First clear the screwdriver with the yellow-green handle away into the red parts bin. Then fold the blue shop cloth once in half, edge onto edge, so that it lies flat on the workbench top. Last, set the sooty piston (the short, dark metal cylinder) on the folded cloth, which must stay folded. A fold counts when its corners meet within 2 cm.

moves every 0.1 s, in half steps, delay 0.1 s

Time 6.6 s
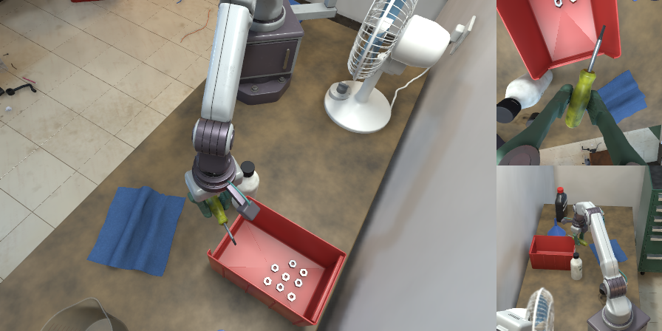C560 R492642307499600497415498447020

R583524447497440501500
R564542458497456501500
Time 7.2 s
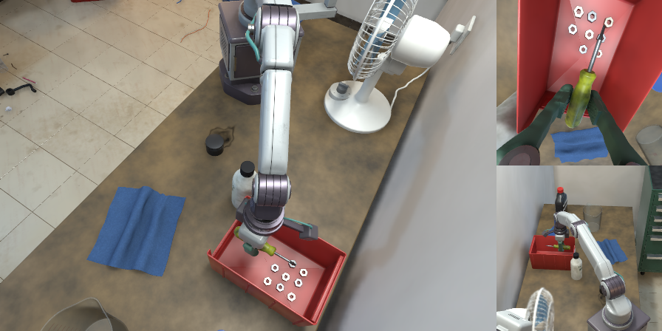C560 R510655295500600495447496415020

R499586494500500500500
R499568497
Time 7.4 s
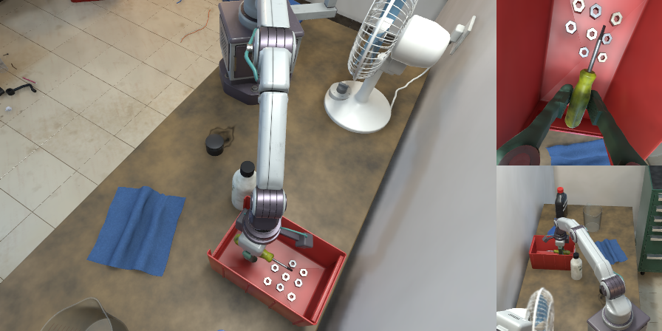C560 R510668294500600495448496415020

R499552497
R499534497
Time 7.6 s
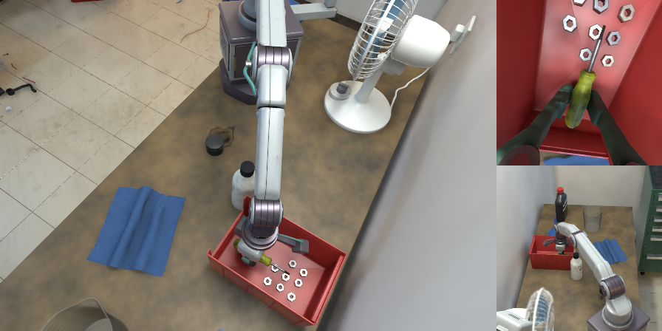C560 R510675294500600495448496415020

R499518497500500500521
R499506497
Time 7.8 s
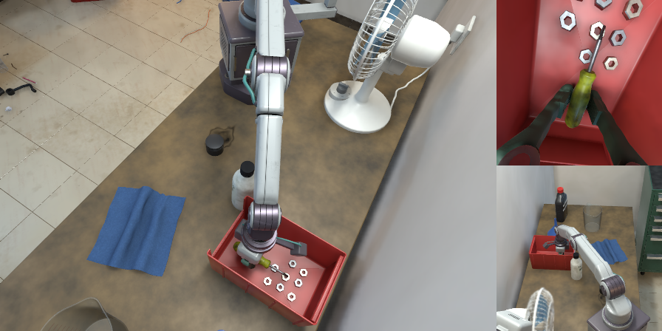C560 R510678294500600495448496415020

R500502500
hold
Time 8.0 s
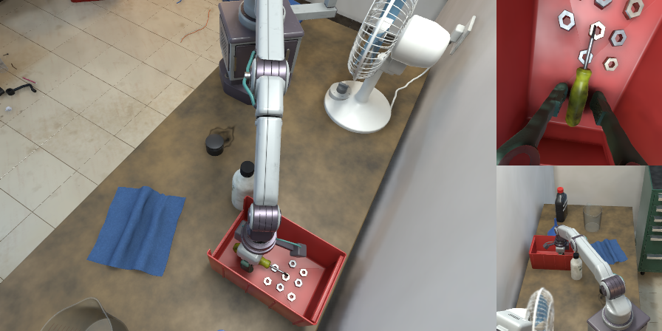C560 R510678294500600495448496415041

hold
hold
R500486500
